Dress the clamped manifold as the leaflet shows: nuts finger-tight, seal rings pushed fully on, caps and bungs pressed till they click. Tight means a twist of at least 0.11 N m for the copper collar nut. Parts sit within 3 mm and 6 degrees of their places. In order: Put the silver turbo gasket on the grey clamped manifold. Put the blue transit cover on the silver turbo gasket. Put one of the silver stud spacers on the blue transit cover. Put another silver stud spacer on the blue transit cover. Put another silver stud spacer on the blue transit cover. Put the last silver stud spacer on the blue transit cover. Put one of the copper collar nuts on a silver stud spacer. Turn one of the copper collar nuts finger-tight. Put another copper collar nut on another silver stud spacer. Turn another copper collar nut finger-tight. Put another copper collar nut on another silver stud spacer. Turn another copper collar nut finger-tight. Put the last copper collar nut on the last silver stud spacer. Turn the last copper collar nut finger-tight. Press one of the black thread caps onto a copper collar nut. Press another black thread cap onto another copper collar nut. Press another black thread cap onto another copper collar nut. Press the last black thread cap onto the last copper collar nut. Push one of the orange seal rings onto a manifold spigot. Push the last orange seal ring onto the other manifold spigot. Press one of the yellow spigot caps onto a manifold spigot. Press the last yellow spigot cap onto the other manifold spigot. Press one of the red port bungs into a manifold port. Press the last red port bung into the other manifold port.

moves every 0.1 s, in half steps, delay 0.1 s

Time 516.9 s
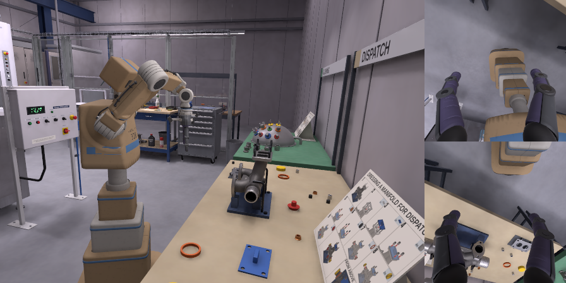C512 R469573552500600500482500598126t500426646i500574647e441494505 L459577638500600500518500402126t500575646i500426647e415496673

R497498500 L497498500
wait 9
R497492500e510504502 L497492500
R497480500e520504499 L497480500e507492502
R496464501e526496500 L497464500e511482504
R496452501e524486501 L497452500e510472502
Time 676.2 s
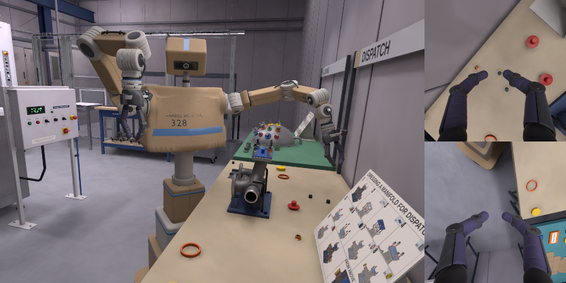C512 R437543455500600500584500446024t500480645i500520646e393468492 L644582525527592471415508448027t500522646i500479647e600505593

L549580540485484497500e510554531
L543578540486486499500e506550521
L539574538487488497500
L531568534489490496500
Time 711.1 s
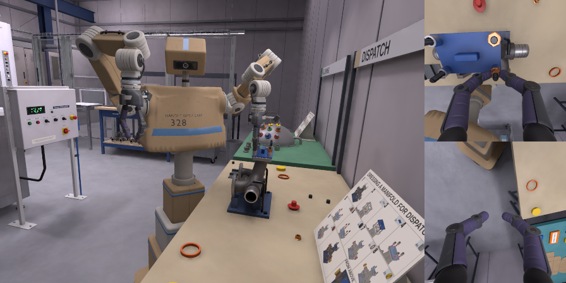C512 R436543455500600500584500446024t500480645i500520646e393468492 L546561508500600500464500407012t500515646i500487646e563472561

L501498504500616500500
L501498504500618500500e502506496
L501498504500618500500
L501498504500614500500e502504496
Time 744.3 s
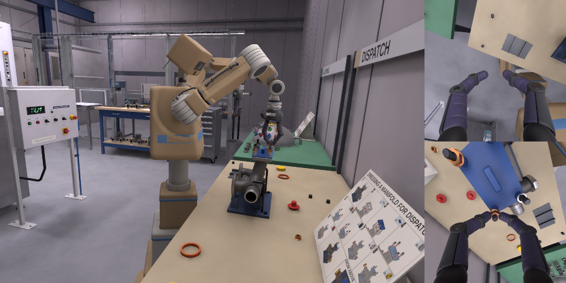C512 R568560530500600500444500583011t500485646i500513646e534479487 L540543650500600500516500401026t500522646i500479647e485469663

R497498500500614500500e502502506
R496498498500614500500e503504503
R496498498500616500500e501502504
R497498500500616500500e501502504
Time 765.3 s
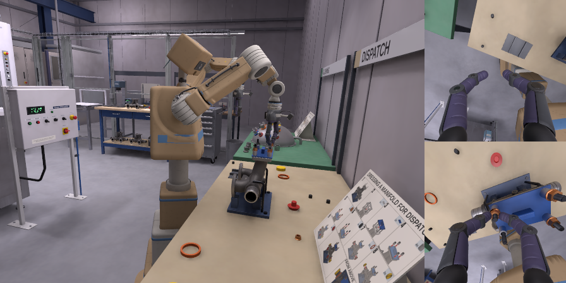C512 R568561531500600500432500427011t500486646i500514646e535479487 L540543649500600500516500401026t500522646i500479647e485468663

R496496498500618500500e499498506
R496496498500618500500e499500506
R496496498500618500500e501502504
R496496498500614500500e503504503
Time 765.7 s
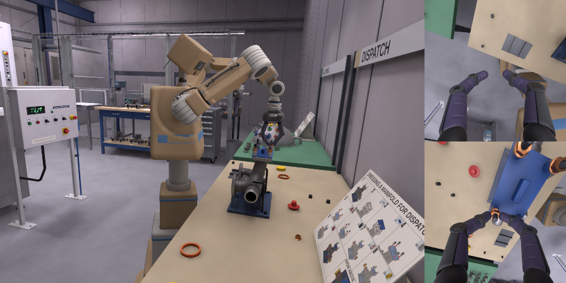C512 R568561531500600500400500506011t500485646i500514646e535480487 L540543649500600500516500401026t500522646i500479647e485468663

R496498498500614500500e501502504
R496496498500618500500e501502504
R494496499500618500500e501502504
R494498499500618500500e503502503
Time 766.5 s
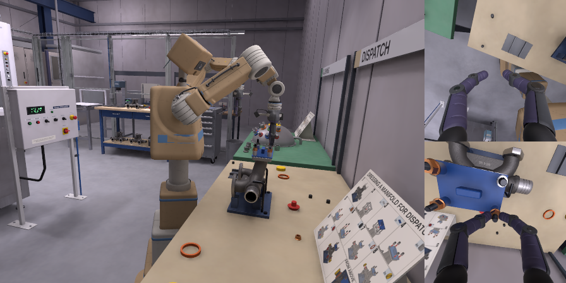C512 R568561531500600500522500597011t500485646i500514646e535480487 L540543649500600500516500401026t500522646i500479647e485468663

R496496498500618500500
R494496499500616500500e501504504
R494498499500608500500t500510496i500486494
R494496499500568500500t500503499i500495499
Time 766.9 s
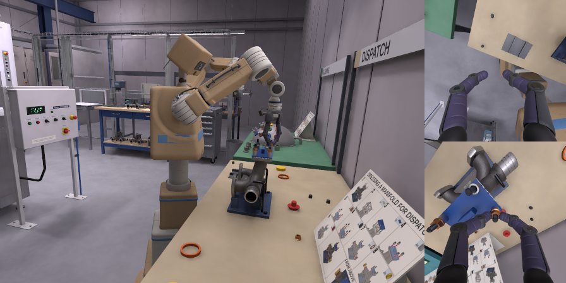C512 R568561530500600500589500545011t500486646i500514646e535480486 L540543649500600500516500401026t500522646i500479647e485469663

R497496500500524500500t500498500i500501500
Rt500496500i500502500
Rt500495500i500504500
hold
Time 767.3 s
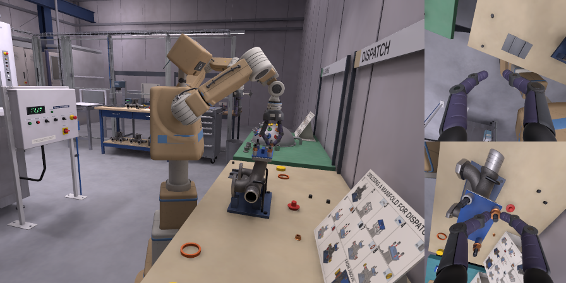C512 R568561531500600500599500516016t500484646i500516647e536481487 L540543649500600500516500401026t500522646i500479647e485469663

hold
Rt500499500
Rt500499500i500501500
hold
Ri500501500
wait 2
R496498498502452499500e494490505
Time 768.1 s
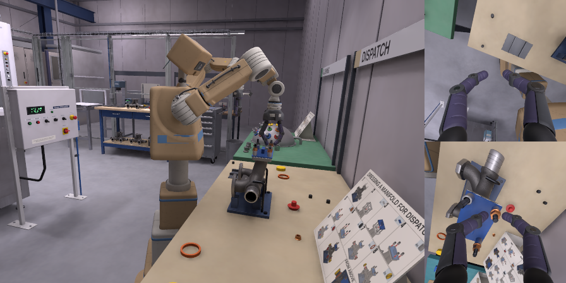C512 R568561531500600500599500516024t500479646i500520647e536481487 L540543650500600500516500401026t500522646i500479647e485469662

R496498498502402499500
R496498498500384500500
R499498498500384500500e487484513
R497498497500386500500
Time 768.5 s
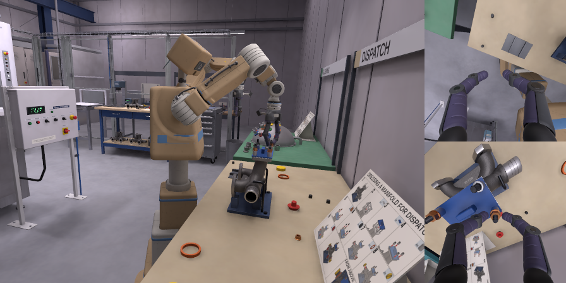C512 R568561531500600500566500575024t500479646i500520647e534478487 L540543649500600500516500401026t500522646i500479647e485469663

R497496497500386500500
R496498498500382500500
R496498498500382500500e501500504
R497498497500382500500
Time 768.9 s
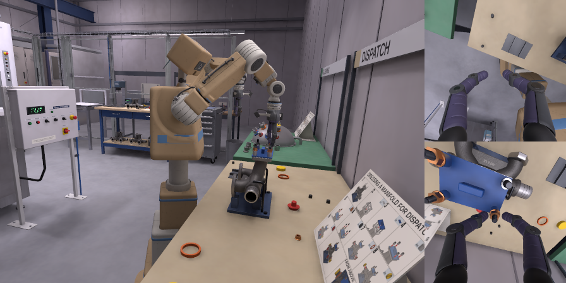C512 R568561531500600500486500599024t500479646i500520647e531475489 L540543650500600500516500401026t500522646i500479647e485469663

R499498498500384500500e503504503
R496498498500384500500
R497498497500386500500e501502504
R497496497500384500500e505504503
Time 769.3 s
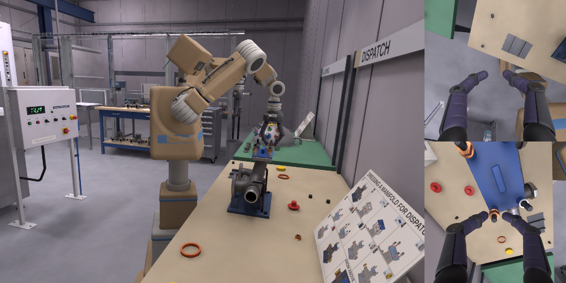C512 R568561531500600500415500553024t500479646i500520647e531475489 L540543650500600500516500401026t500522646i500479647e485469663

R497498497500384500500
R497498497500384500500e501502504
R496498498500382500500e506508501
R497498500500384500500
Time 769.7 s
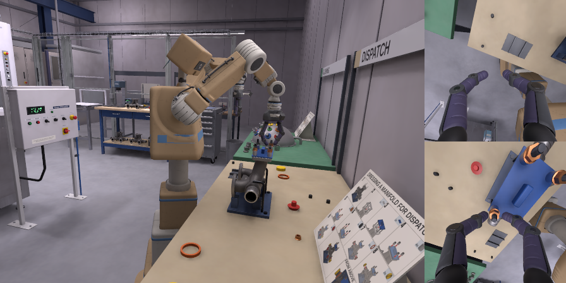C512 R567561530500600500405500468024t500479646i500520647e531475489 L540543650500600500516500401026t500522646i500479647e485468663

R499498498500386500500e501500504
R497496497500384500500e504504502
R497498497500384500500
R497498497500382500500e501502502
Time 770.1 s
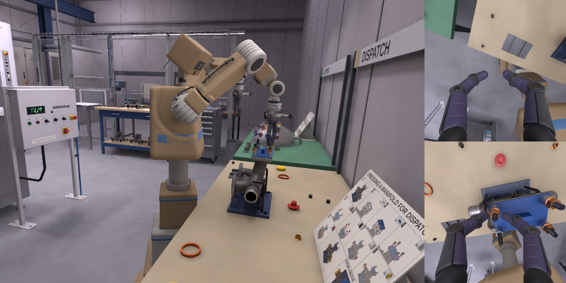C512 R568561531500600499463499407024t500479646i500520647e531475489 L540543650500600500516500401026t500522646i500479647e485468663

R499496498502386499500e504506499
R499498498501382502500e504506502
R497498497500394500500t500505500i500495500e504504505
R497498497500434500500
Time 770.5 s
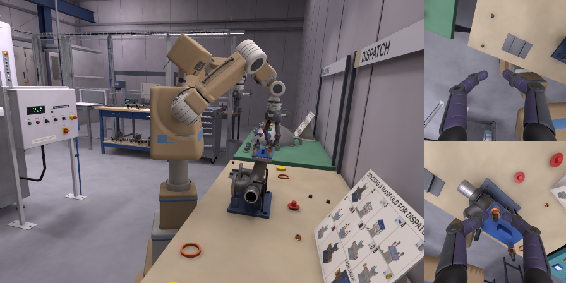C512 R568561531500600500546500411024t500479646i500520647e531475489 L540543649500600500516500401026t500522646i500479647e485469663

Ri500495500
R497498500500496500500t500505500i500494500
Rt500505500i500497500
Rt500501500i500497499
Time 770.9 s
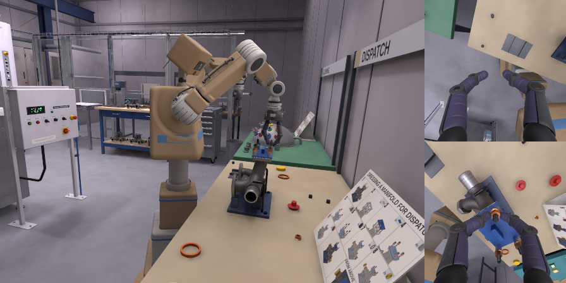C512 R568561531500600499563500423014t500485646i500516647e531475489 L540543649500600500516500401026t500522646i500479647e485468663

Rt500504498i500490496
Rt500509495i500482492
Rt500512494i500479490
Ri500480491
Rt500512495i500480491
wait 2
R496496498500546500500t500516493i500474488
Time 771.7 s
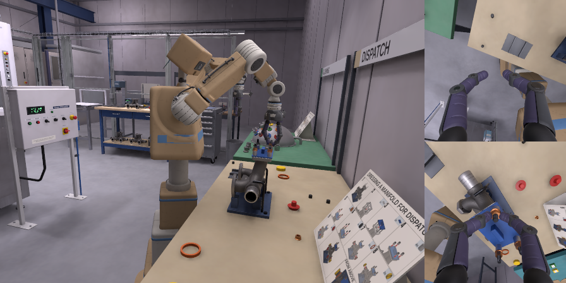C512 R568561531500600499563500422011t500486645i500514646e531475489 L540543649500600500516500401026t500522646i500479647e485468663

R496496498500590500500i500473487
R496498498500608500500t500517492i500473486
R496498498500608500500
R496496498500610500500
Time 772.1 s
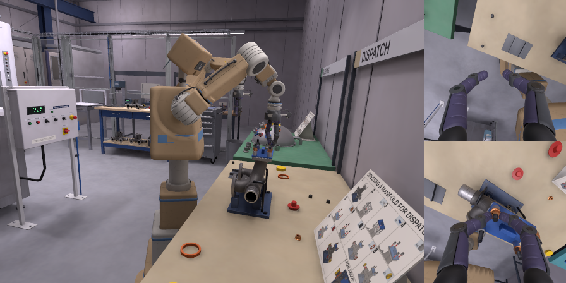C512 R568561531500600500515500401011t500486645i500514646e533477488 L540543649500600500516500401026t500522646i500479647e485468663

R496496498500610500500e508512501
R496498498500608500500
R496496498499610498500e502502506
R496496498500608500500e501498507
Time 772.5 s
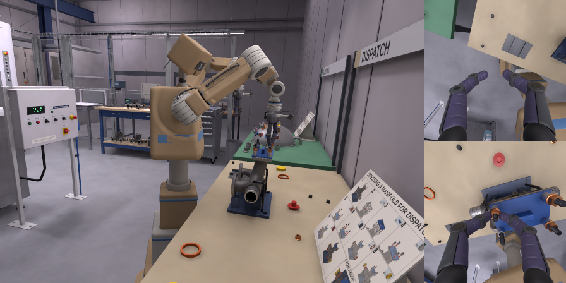C512 R568561531500600500438500422011t500486645i500514646e535480486 L540543650500600500516500401026t500522646i500479647e485469663

R496498498500608500500e498498507
R495498497500610500500
R495496497500608500500e502502506
R496496498500608500500e501500507
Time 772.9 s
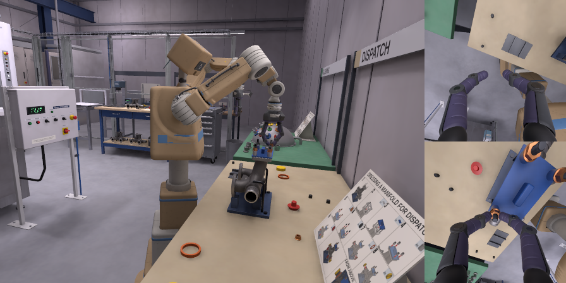C512 R568561531500600500400500492011t500486646i500513646e535480486 L540543650500600500516500401026t500522646i500479647e485469663

R496496498500608500500e501500507
R496498498500610500500e502504506
R494498499500608500500e502502506
R494496499501608502500e499500506
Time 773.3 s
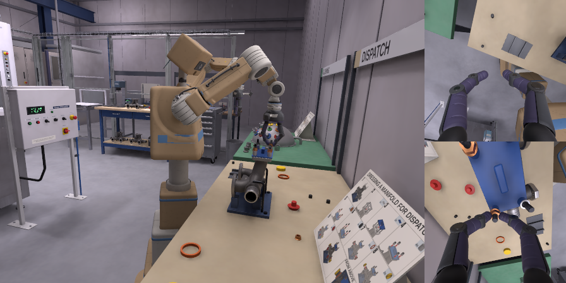C512 R568561531500600500426500567011t500486645i500513646e535480486 L540543649500600500516500401026t500522646i500479647e485468663

R494496499501610502500
R494496499500610500500e502504506
R494498499500602500500e499498506
R494496499500578500500
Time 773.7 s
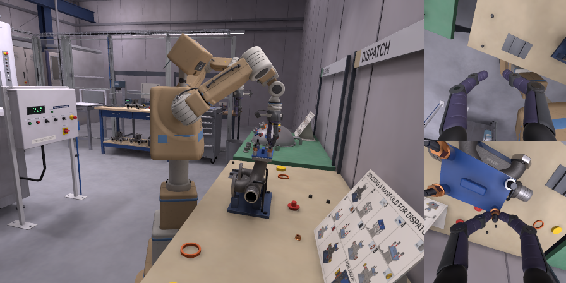C512 R568561531500600500498500600011t500486645i500513646e535480486 L540543649500600500516500401026t500522646i500479647e485469663

R494496499500550500500e501502504
R494498499501536502500e497496505
R494496499501534502500
R494496499500534500500
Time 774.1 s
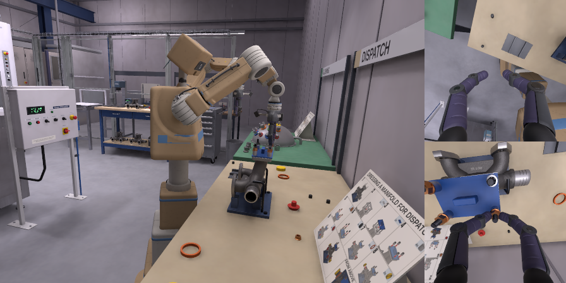C512 R568561530500600500542500591011t500486645i500513646e535479487 L540543649500600500516500401026t500522646i500479647e485468663

R494496499500534500500
R494496499500534500500
R494496499500534500500e499500506
R494496499500534500500
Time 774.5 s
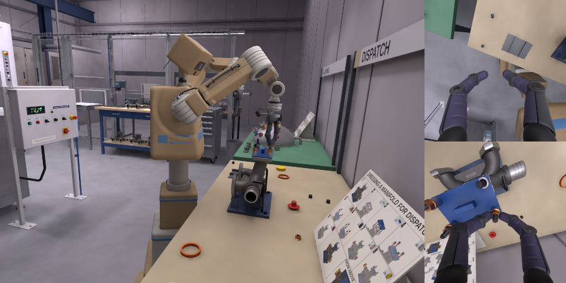C512 R568561530500600500564500577011t500486645i500513646e535480486 L540543649500600500516500401026t500522646i500479647e485468663

R494496499500534500500e498498507
R496498501500534500500
R496496501500532500500
R494496499500526500500
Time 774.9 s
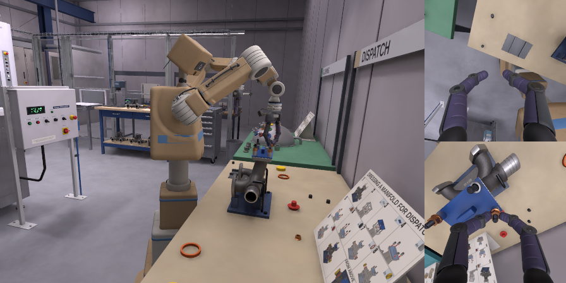C512 R568561530500600500581500558011t500486645i500514646e535480487 L540543649500600500516500401026t500522646i500479647e485469663

R494498499502516499500
R497498500500496500500
hold
hold
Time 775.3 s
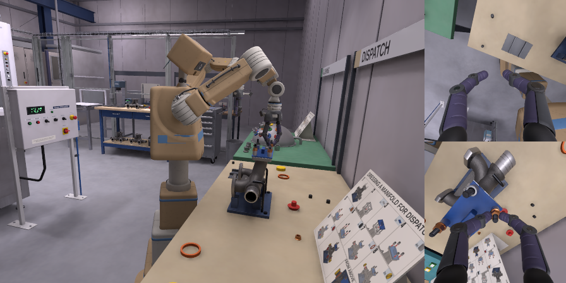C512 R568561530500600500587500549011t500486645i500514646e535481486 L540543649500600500516500401026t500522646i500479647e485469663

hold
Ri500474488
R497496500500502500500t500518491i500474487
R497496500500514500500t500519491i500473487
R497498500500528500500i500473486
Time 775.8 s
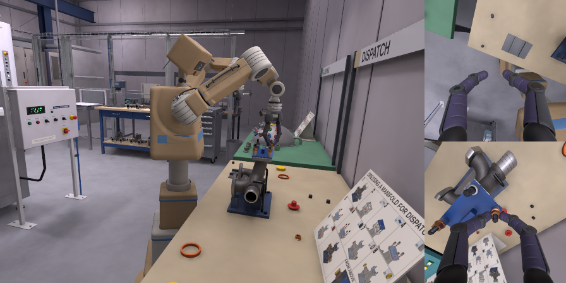C512 R568561530500600500586500551011t500486645i500514646e535481487 L540543649500600500516500401026t500522646i500479647e485469663

R497498500500534500500e500500503
R497498500500532500500
R497498500500520500500e497496505
hold
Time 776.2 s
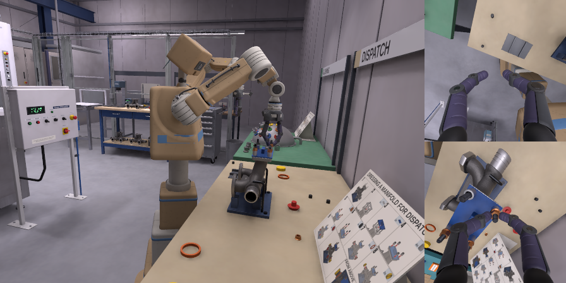C512 R568561530500600499595501531011t500486645i500514646e536481487 L540543649500600500516500401026t500522646i500479647e485469663

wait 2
R497496500
Rt500515494i500479491
Rt500505498i500492497
Rt500499500i500501500
R496496498t500497500i500503500
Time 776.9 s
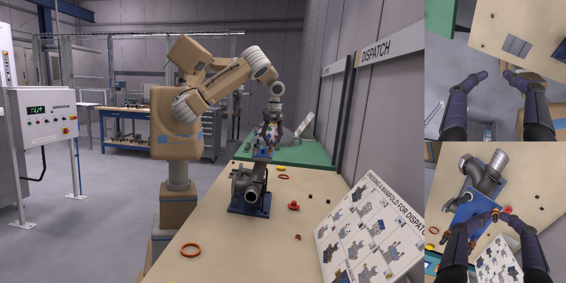C512 R568561530499600500596501528013t500485646i500514647e535480487 L540543649500600500516500401026t500522646i500479647e485469663

Rt500495500i500505500
Rt500494500i500506500
Rt500496500
Ri500502500
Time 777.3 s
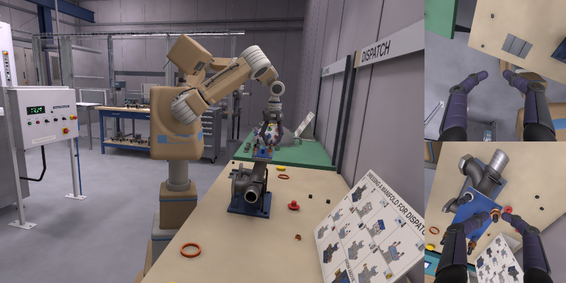C512 R568561531500600500596501528024t500479646i500520647e535480487 L540543650500600500516500401026t500522646i500479647e485469663

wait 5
R497498497
hold
hold
R496496498
R496492498
R496484498
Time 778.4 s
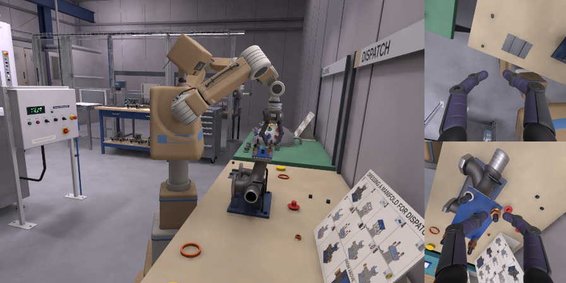C512 R568561530499600499596501528026t500478646i500521647e535480487 L540543650500600500516500401026t500522646i500479647e485469663

R497474497t500499500i500501500
R499458498500498500500
R502446493500492500500
R517442470500476500500
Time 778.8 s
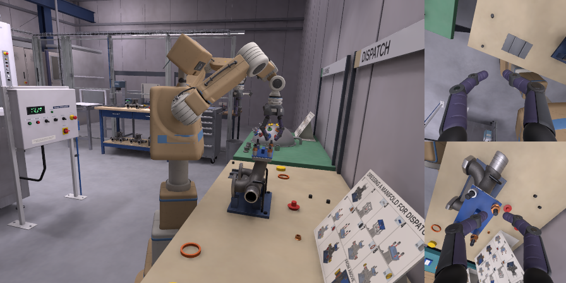C512 R568554530500600499596501529028t500478646i500522647e533477488 L540543649500600500516500401026t500522646i500479647e485469663

R534448447500458500500
R546474426500444500500
R548506414500438500500
R546528408500430500500
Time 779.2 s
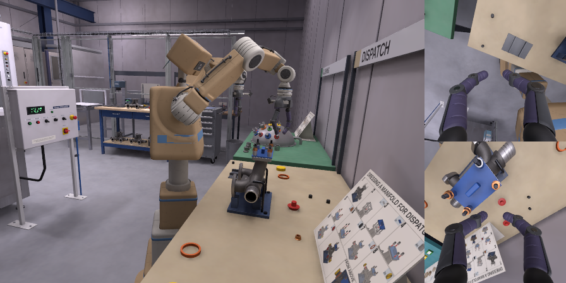C512 R576546518499600500581501559028t500477646i500522647e529473487 L540543650500600500516500401026t500522646i500479647e485469663

R537540410500424500500
R530546411500418497500e524532454
R524552413500414497500e528542449
R518556418500414500500e525546451
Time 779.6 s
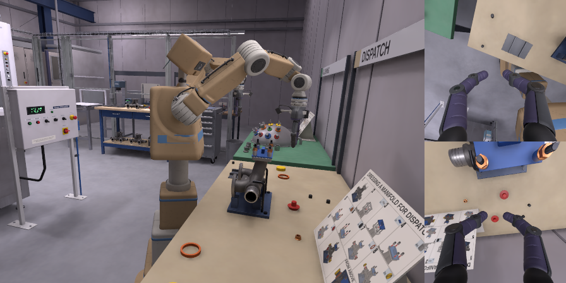C512 R585556499499600500535500594028t500477646i500522647e532477478 L540543649500600500516500401026t500522646i500479647e485469663

R512558420499416498500e519544454
R508560424499416498500e515546452
R502562426499414498500e513548450
R497564427499416498500e509552448
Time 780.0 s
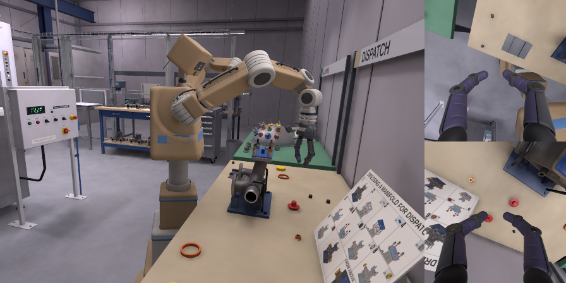C512 R588569482499600500472500596028t500477646i500522647e536486466 L540543649500600500516500401026t500522646i500479647e485469663

R493570428500414500500e505554449
R487574430500416500500e501556450
R482576434500420497500e498558450
R478582438500422497500e494560451
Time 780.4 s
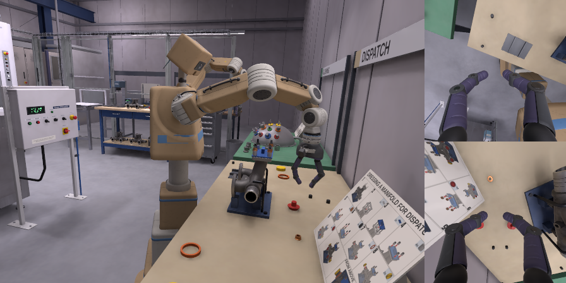C512 R587585466499600500421499561028t500477646i500522647e536497455 L540543649500600500516500401026t500522646i500479647e485469663

R476582445499428498500e491560458
R477578457499442498500e495560468
R479570468499454498500e494558474
R484560480499464498500e497550484
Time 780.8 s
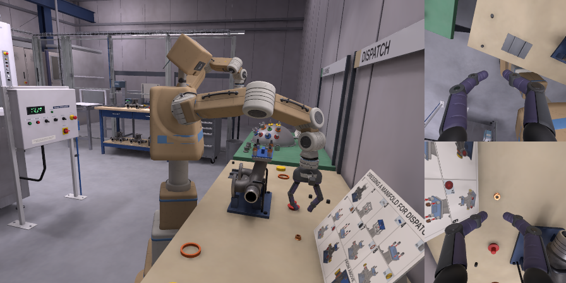C512 R582603455499600500401499517028t500477646i500522647e534510444 L540543649500600500516500401026t500522646i500479647e485469663

R490546490502476499500e501534494
R493532495502484499500e503522500
R496518498499492498500e504514502
R496506501499496498500
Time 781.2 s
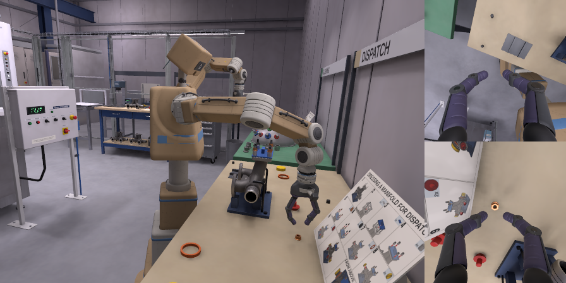C512 R581613452500600500400500500028t500477646i500522647e533518442 L540543649500600500516500401026t500522646i500479647e485469662

hold
hold
R498496501
R498498501
R498506504
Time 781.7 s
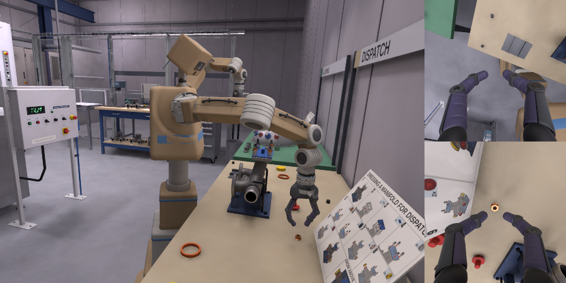C512 R581614452500600500400500499028t500477646i500522647e533519442 L540543649500600500516500401026t500522646i500479647e485469662

R498516507
R499530508
R498540507
R498538504
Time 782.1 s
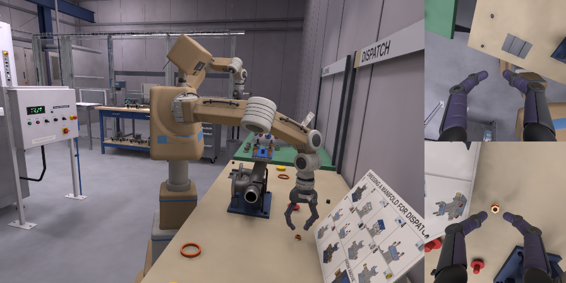C512 R581620454500600500400500499028t500477646i500522647e534521443 L540543649500600500516500401026t500522646i500479647e485469662

R497532503t500505500i500494500
R497520500
R497510500t500505500i500494500
Rt500505500i500494500
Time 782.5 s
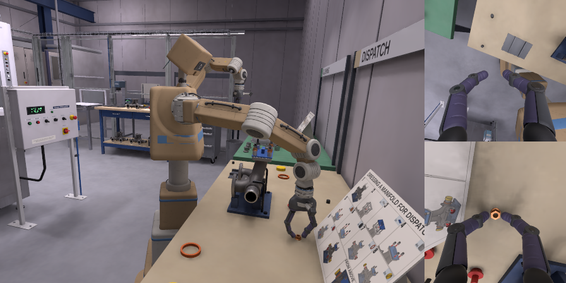C512 R581626454500600500400500499019t500482646i500518647e536526445 L540543649500600500516500401026t500522646i500479647e485469662

R497498503t500505500i500494500
Rt500505500i500494499
Rt500502499i500495498
R497498500t500505498i500491496
Rt500505497
Rt500507497i500490496
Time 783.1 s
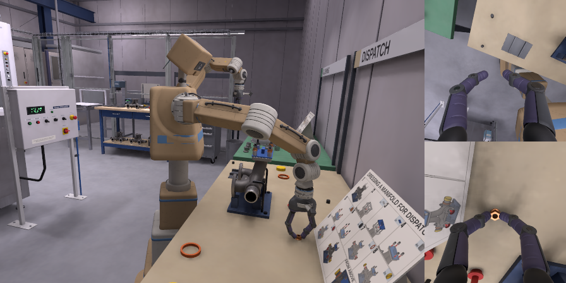C512 R581627454500600500400500499013t500485646i500514647e536526445 L540543649500600500516500401026t500522646i500479647e485469662

R497492503
R498488504
R497480503
R497468503
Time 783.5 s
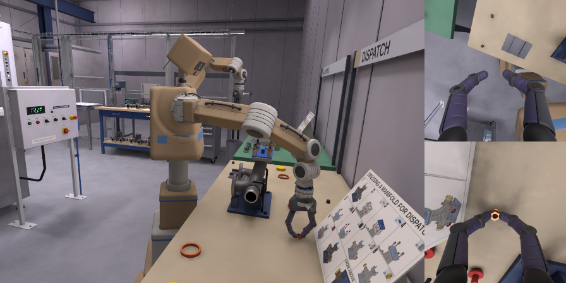C512 R581626454500600500400500499012t500485646i500514647e536526445 L540543649500600500516500401026t500522646i500479647e485469662

R500450503500496500500
R499434506500488500500
R503414516500472500500
R507398531498456501500
